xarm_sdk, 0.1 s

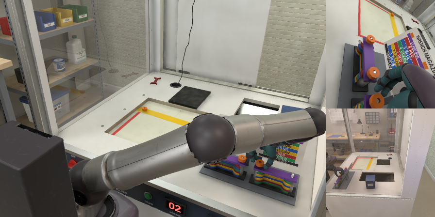R 456 -370 91, 0 0 -100, 50 87 0, 31, tips 15 24 124, 24 69 125, 6 70 125, -10 40 66, -21 39 59. Base. Camera -337 -417 693, 78 40 -49, 46 -89 1
arm.set_servo_cartesian([455.5, -369.9, 91.5, -179.9, 0.1, 150.0])
arm.set_gripper_position(271)
arm.move_thumb(14.7, 24.0, 124.2)
arm.move_index(23.9, 69.4, 125.3)
arm.move_middle(6.2, 69.8, 124.8)
arm.move_ring(-10.0, 40.0, 65.8)
arm.move_little(-21.1, 39.1, 59.4)
base.move(0.0, 0.0, 0.0)

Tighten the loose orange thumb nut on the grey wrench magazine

arm.set_servo_cartesian([455.7, -369.9, 91.5, -179.9, -0.2, 150.1])
arm.set_gripper_position(272)
arm.move_thumb(14.7, 24.2, 124.2)
arm.move_index(23.9, 68.5, 125.2)
arm.move_middle(6.4, 69.1, 125.0)
arm.move_ring(-10.1, 40.3, 65.4)
arm.move_little(-21.5, 38.9, 59.2)
